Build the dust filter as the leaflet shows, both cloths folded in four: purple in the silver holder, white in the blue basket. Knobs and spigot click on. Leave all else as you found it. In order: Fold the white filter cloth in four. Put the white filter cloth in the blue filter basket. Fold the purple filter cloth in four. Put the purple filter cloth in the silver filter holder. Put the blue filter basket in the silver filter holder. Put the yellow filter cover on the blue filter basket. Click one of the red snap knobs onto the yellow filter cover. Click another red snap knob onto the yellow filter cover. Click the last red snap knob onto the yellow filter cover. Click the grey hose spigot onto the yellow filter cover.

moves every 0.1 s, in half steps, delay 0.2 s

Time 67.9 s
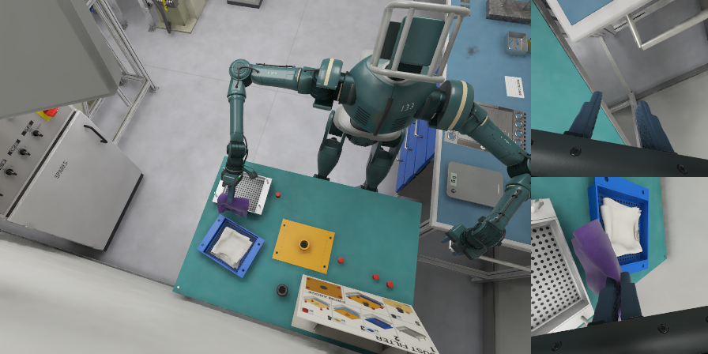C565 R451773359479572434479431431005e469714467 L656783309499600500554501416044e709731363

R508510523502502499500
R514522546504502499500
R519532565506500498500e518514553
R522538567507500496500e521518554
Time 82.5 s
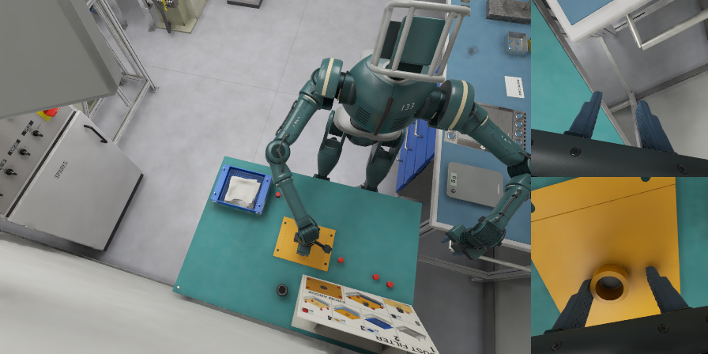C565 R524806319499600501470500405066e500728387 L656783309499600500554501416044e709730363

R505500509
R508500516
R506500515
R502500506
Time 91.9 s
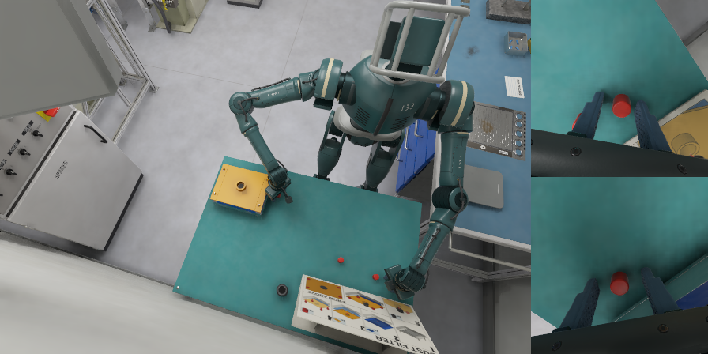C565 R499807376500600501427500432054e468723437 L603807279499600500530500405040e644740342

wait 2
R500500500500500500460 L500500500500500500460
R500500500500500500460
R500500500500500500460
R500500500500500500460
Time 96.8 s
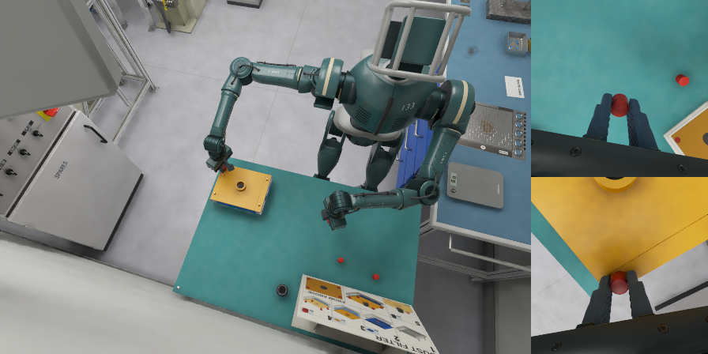C565 R440789403499600501439500421021e469713469 L548775336499600499518499402021e620735348

hold
hold
R501492502
R502480501
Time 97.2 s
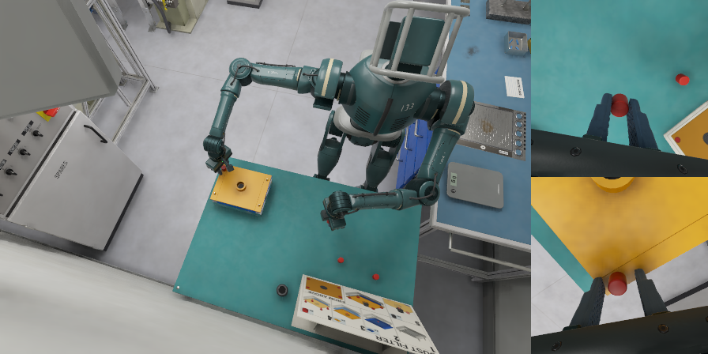C565 R440789402499600501439500421040e469713468 L547776336500600499518499402021e620735348

R505458503
R511434510
R519424524
R530432542
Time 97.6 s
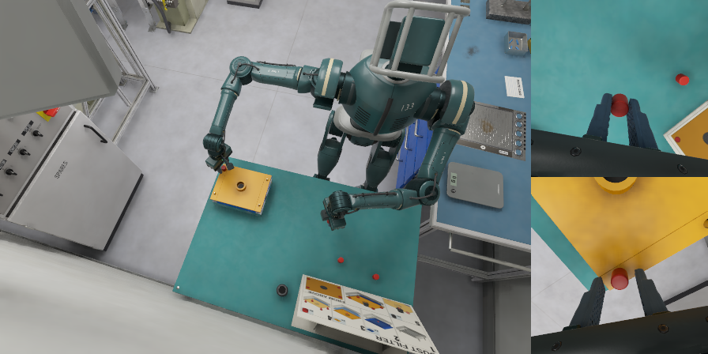C565 R441785403499600501439500421040e469712470 L547776336500600499518499402021e620735348

R536450550
R530466544
R520480528
R509492512
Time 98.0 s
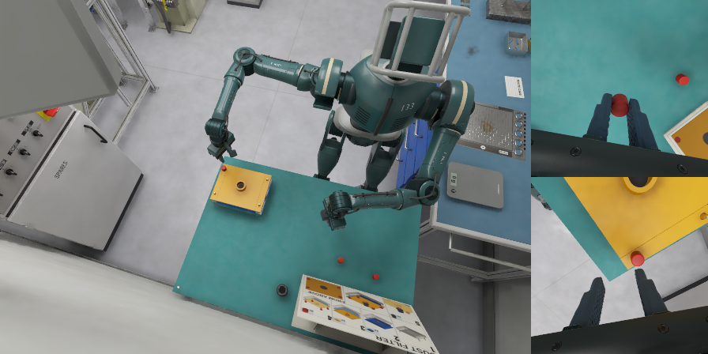C565 R446771410499600501439500421040e473710480 L547776336500600499518499402021e620735348

hold
hold
hold
B501498499
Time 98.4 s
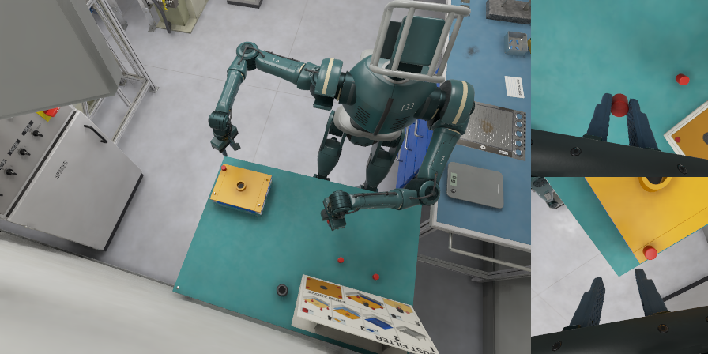C565 R449768414499600501439500421040e475709484 L547776336500600499518499402021e620735348

B502495496
B504490492
B505486489
B507481487
B508478484
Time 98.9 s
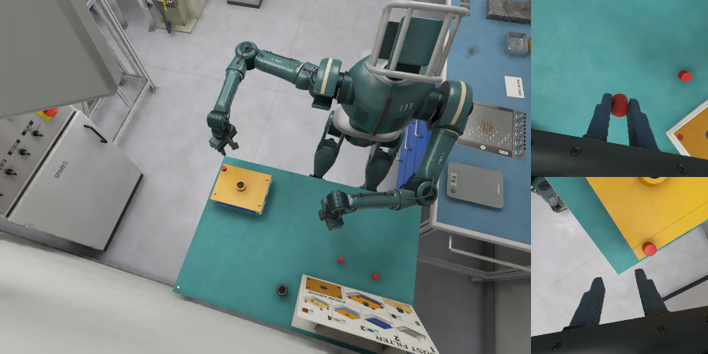C565 R447768415499600501438500421040e473709485 L544775336499600499517499402021e617735347

B510474481
B511471478
B512468477
B513466475
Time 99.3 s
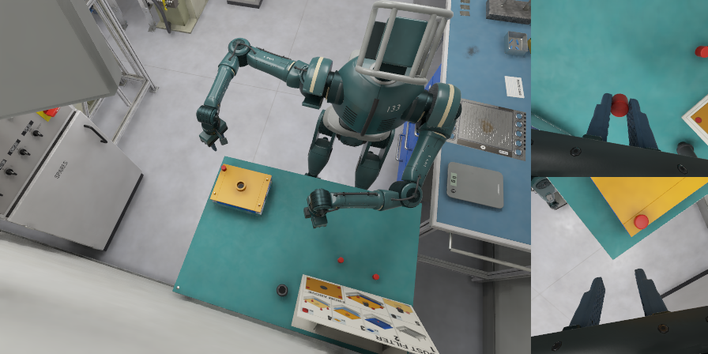C565 R436768422499600501435500424040e466709491 L530776338499600499513499401021e603735346

B513464473
B514462471
B514460471
B515460471
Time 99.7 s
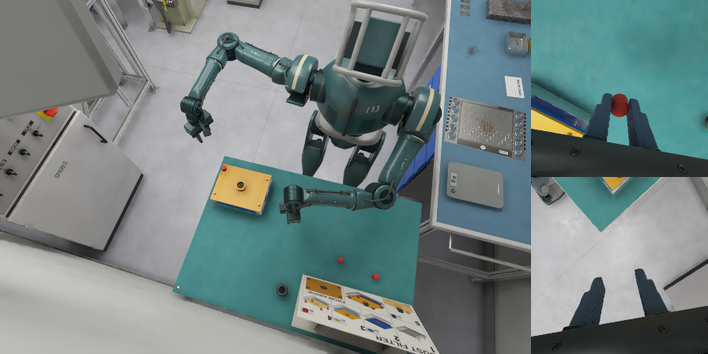C565 R420768433499600501430500429040e455709500 L508776343499600499506499400021e581735346

B515460471
B515460470
B514461471
B513462472
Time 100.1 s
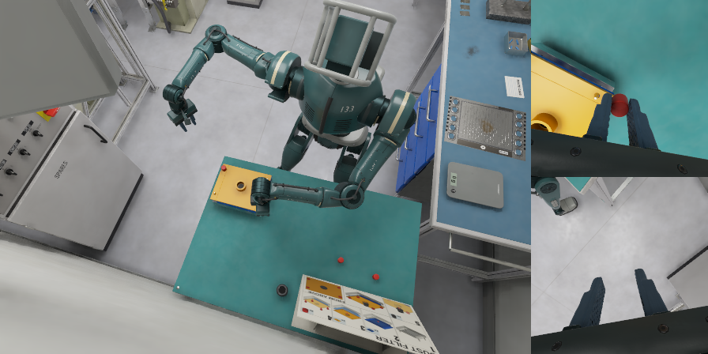C565 R402768449499600501424500435040e443709512 L482776351499600499497499400021e555735347

B513464473
B513466475
B512469477
B510472479
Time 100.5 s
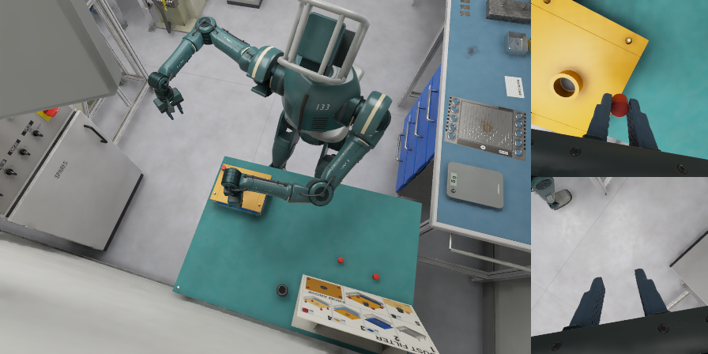C565 R386768465499600501419500442040e432709524 L458776361499600499489499401021e531735351

B509475481
B508479484
B507482487
B505487491
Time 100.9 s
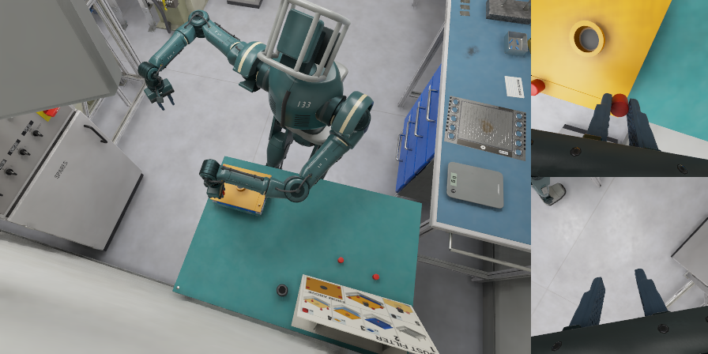C565 R375768478499600501415500447040e424709534 L440776370499600499483499402021e512735355

B504491494
B502495497
hold
hold
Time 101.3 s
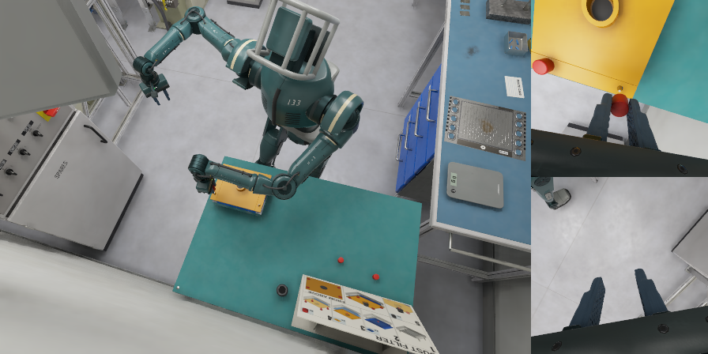C565 R370768484499600501414500450040e421709539 L431776374499600499480499402021e503735358

L502502499
L503520498
L502538496
L503546498
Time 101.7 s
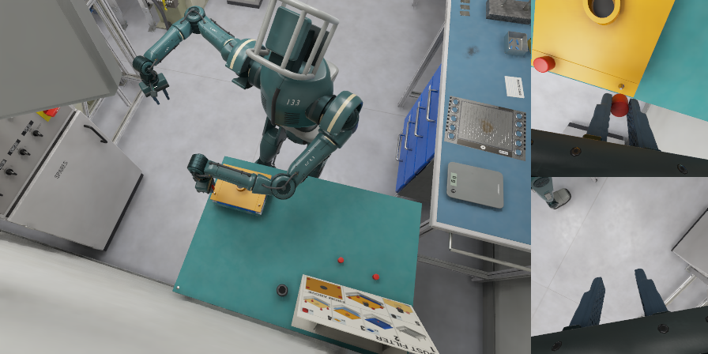C565 R370768484499600501414500450040e420709539 L431776374499600500480499402021e503735358

L503538498
L502524499
hold
hold
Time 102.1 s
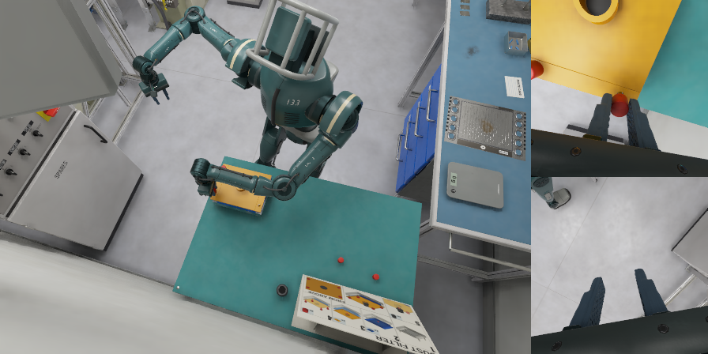C565 R369768484499600501414500450040e420709539 L431784374499600500480499402021e504739358

hold
L499502498
L496508498
L496514498
L498514501
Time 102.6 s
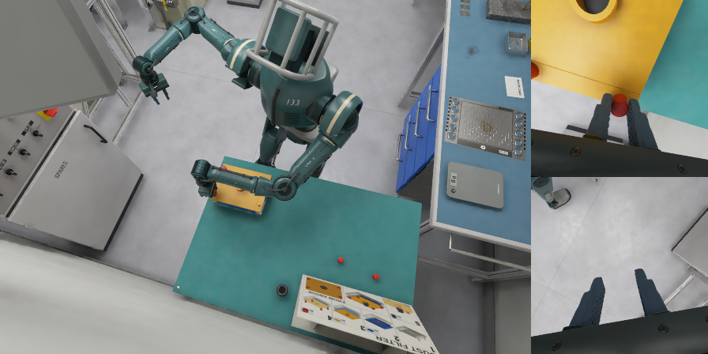C565 R369768484499600501414500450040e420709539 L431785374499600500480499402021e504740358

L500514500
L500514500
L500516500
L500516500
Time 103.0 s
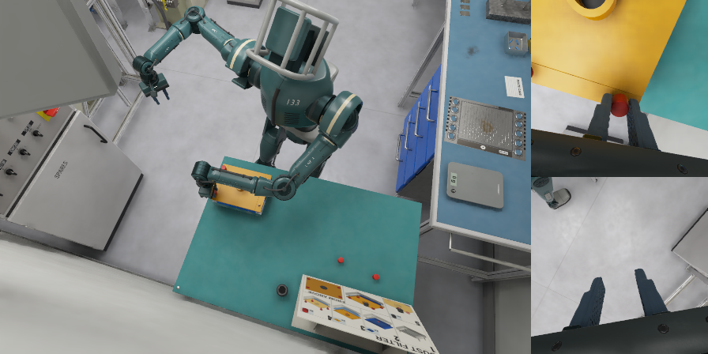C565 R369768484499600501414500450040e420709539 L431788374499600500479500402021e504741359

L500516497
L500518497500500500500
hold
hold
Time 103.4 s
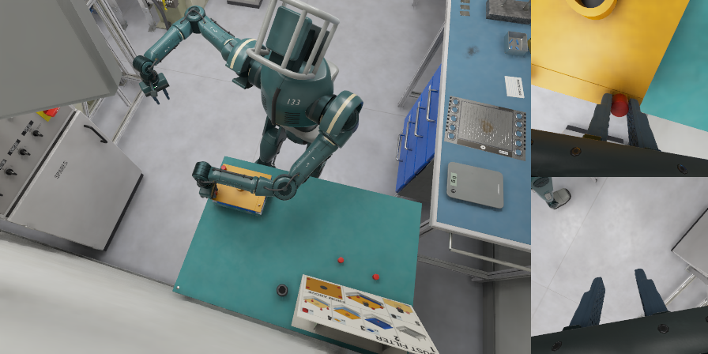C565 R370768485499600501414500450040e420709539 L431789374499600500479500402021e504741359

hold
hold
L499502498500500500519
hold
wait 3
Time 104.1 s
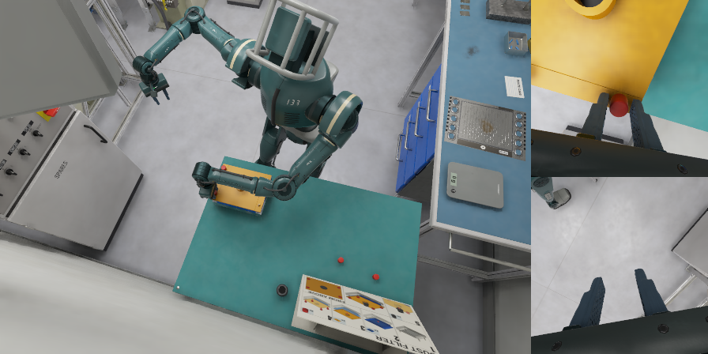C565 R369768484499600501414500450040e420709539 L431789374499600500479500402033e505741359

hold
L500488500
L500466500
L520448493
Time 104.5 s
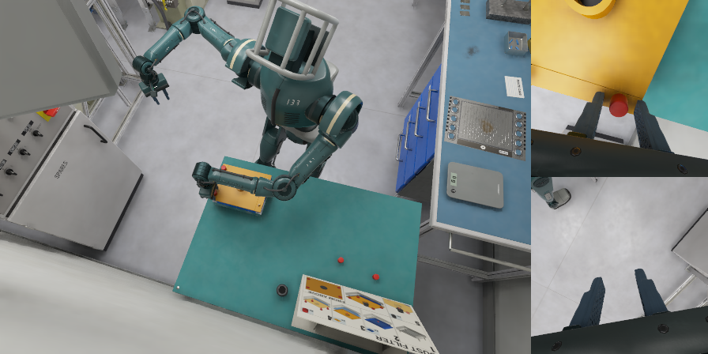C565 R369768484499600501414500450040e420709539 L431789374499600500479500402040e505741359

L554442479
L589454465e571478425
L610474459e596470415
L621494458e609476422
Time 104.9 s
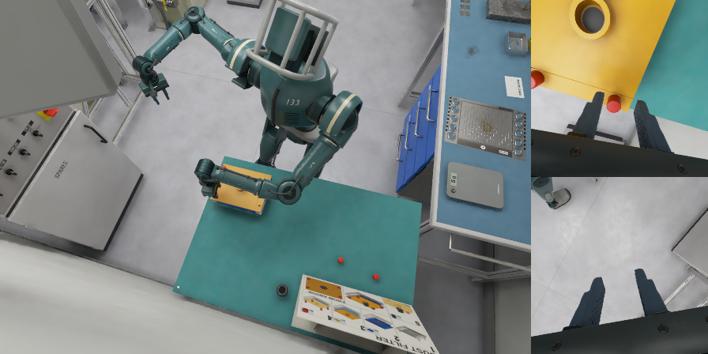C565 R369768484499600501414500450040e420709539 L438779371498600500479499402040e508739355

L624502458e616480434
L624504456e621486448
L620506454e622492462
L618512448
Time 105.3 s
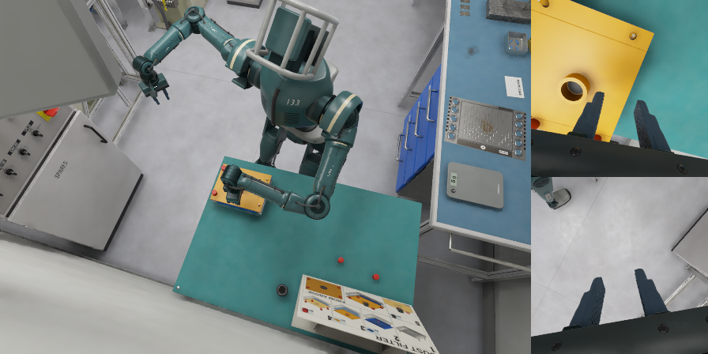C565 R369768484499600501414500450040e420709539 L462777362498600499479499402040e530734338

L616516444500500497500
L614520438
L612524435
L608526430
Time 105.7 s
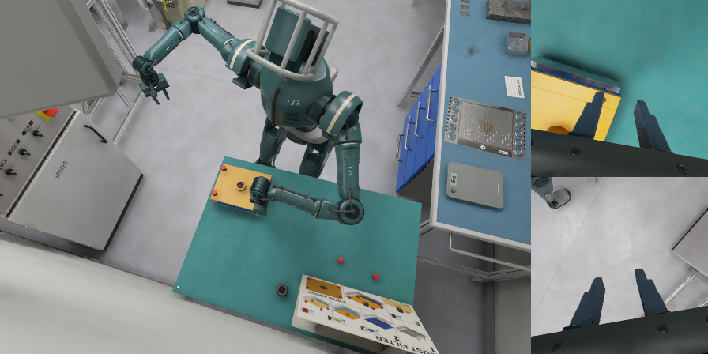C565 R369768484499600501414500450040e420709539 L487779351498600499480499402040e556733332

L605528433
L605530433
L606530432
L607528429
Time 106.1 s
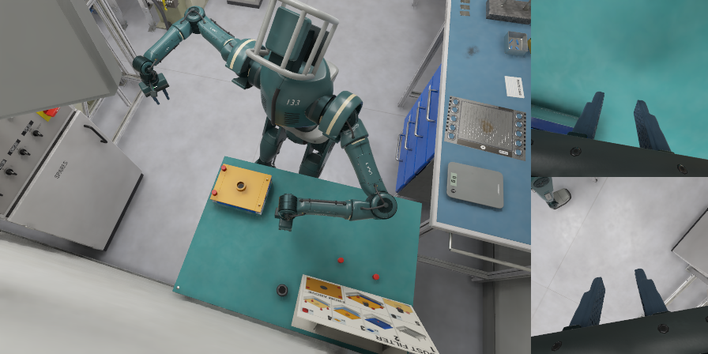C565 R369768484499600501414500450040e420709539 L509785336499600500479499402040e582730335

L605526430
L602528430
L602530430
L604530431
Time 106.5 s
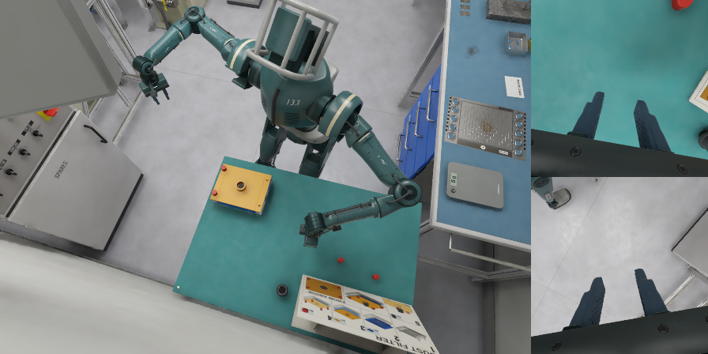C565 R369768484499600501414500450040e420709539 L531791322499600500479499402040e600724342

L603528434
L589530442
L566536458
L538544474
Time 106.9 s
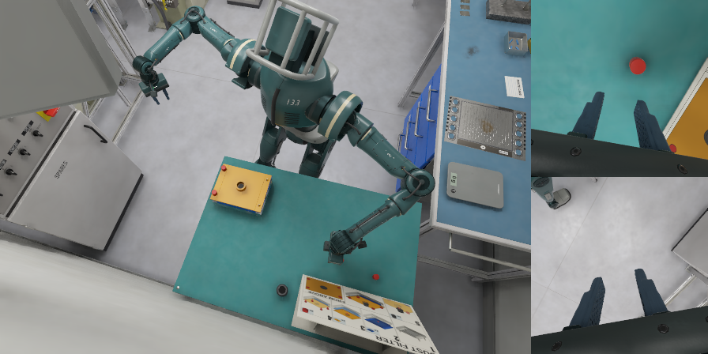C565 R369768484499600501414500450040e420709539 L552797308499600500480500402040e610719349

L516550488
L503540498
L500520500
hold
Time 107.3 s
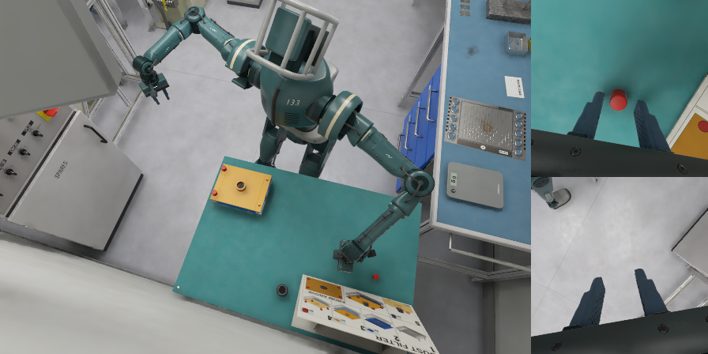C565 R369768484499600501414500450040e420709539 L559806303499600500479500402040e610720349

L500500500
hold
L500500500500500500460
hold
hold
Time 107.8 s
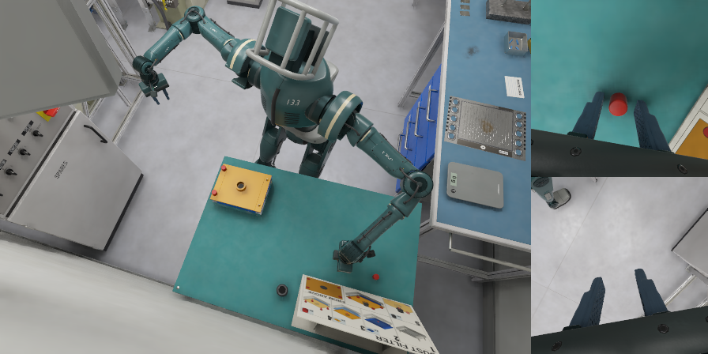C565 R369768484499600501414500450040e420709539 L559807303499600500479499402039e610721349

hold
hold
hold
L500484500
L498456501
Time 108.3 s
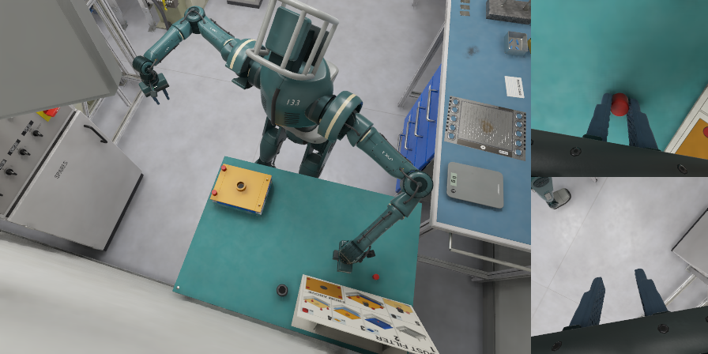C565 R369768484499600501414500450040e420709539 L559807303499600500480499402021e610721349

L487436515
L466434541
L444448568
L429466585502500499500
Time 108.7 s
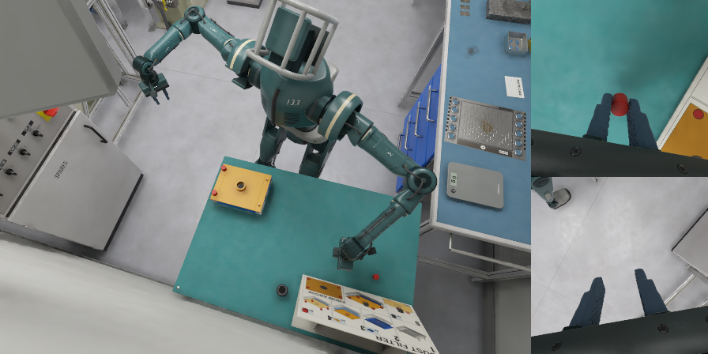C565 R369768484499600501414500450040e420709539 L557798305499600499480499402021e611718350

L419480592
L417484596
L419484595
L420482593e459524469
